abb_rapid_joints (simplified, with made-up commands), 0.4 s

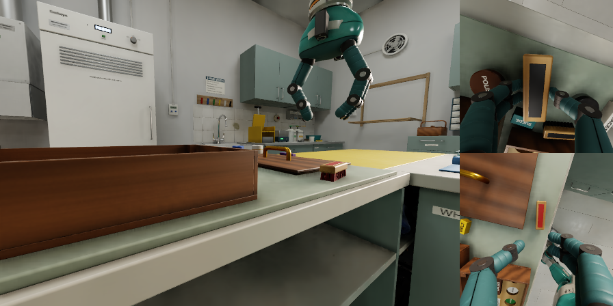R joints 128 80 -72 112 -68 99 24, 455 -211 987, 0 0 -100, -77 -64 0, 37, tips 0 -28 146, 12 26 146, -12 26 146. L joints 113 101 -76 115 -77 88 79, 453 359 904, 3 2 -100, 79 61 3, 35, tips 0 26 146, 12 -26 147, -12 -26 147. Torso joints 355. Base. Camera 182 -13 941, 99 -14 -9, -14 -99 0
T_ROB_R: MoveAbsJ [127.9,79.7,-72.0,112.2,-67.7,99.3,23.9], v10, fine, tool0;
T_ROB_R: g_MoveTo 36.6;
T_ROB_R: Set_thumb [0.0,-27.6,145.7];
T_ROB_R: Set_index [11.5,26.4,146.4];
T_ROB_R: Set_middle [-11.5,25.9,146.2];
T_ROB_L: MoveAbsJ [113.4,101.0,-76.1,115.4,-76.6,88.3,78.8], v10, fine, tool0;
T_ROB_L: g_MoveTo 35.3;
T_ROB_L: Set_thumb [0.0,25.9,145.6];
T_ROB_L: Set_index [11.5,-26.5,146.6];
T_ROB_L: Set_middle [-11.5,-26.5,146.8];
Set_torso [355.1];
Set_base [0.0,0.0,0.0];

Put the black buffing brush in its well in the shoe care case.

T_ROB_R: g_MoveTo 36.4;
T_ROB_R: Set_thumb [0.0,-27.4,145.7];
T_ROB_R: Set_index [11.5,25.7,146.3];
T_ROB_R: Set_middle [-11.5,26.0,146.1];
T_ROB_L: MoveAbsJ [114.2,101.0,-75.3,114.9,-75.9,89.7,78.7], v10, fine, tool0;
T_ROB_L: g_MoveTo 20.3;
T_ROB_L: Set_thumb [0.0,12.3,141.1];
T_ROB_L: Set_index [11.5,-15.5,143.6];
T_ROB_L: Set_middle [-11.5,-15.5,143.8];
Set_base [0.1,0.0,0.0];
